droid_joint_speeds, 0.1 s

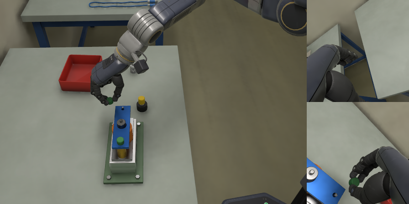R joints 59 84 -95 95 59 -58 45, 557 -266 154, -1 0 -100, 100 0 -1, 10, tips 15 33 124, 24 57 125, 5 59 124, -10 43 56, -22 42 51. L joints 69 61 -48 123 59 -107 25, 413 302 276, 0 0 -100, -100 0 0, 96, tips 15 12 123, 21 -106 124, 4 -106 125, -13 -107 122, -28 -104 102. Torso joints 612. Base. Camera 540 358 760, -12 -69 -71, -98 18 -1

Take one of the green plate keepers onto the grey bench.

[-0.26, -0.39, -0.16, -0.72, -0.30, 0.34, -0.22, 1.00, -0.001, 0.015, -0.002, -0.007, -0.014, -0.003, 0.000, 0.000, 0.000, 0.000, 0.000, 0.000, 0.000, 0.000, 0.000, 0.06, -0.11, -0.09, 0.04, -0.09, 0.06, -0.05, 0.00, 0.000, 0.000, 0.000, 0.000, 0.000, 0.000, 0.000, 0.000, 0.000, 0.000, 0.000, 0.000, 0.000, 0.000, 0.000, 0.032, 0.000, 0.000, 0.00]
